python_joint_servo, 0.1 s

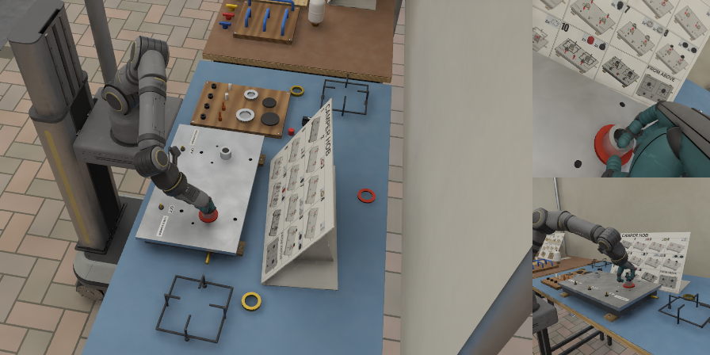R joints 23 30 -49 90 59 68 -69, 371 -345 65, -3 25 -97, 96 -27 -10, 6, tips 15 26 91, 16 50 91, 5 38 54. Torso joints 459. Base. Camera 657 -1205 1229, -9 65 -76, 99 17 3
arm.servo_j([0.406, 0.525, -0.853, 1.576, 1.037, 1.192, -1.199])
arm.gripper.move(0.006)
arm.move_thumb(0.015, 0.026, 0.091)
arm.move_index(0.016, 0.050, 0.091)
arm.move_middle(0.005, 0.038, 0.054)
torso.move(0.459)
base.move(0.000, 0.000, 0.000)

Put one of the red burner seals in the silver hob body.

arm.servo_j([0.404, 0.523, -0.854, 1.575, 1.034, 1.194, -1.195])
arm.gripper.move(0.007)
arm.move_thumb(0.015, 0.025, 0.091)
arm.move_index(0.015, 0.053, 0.092)
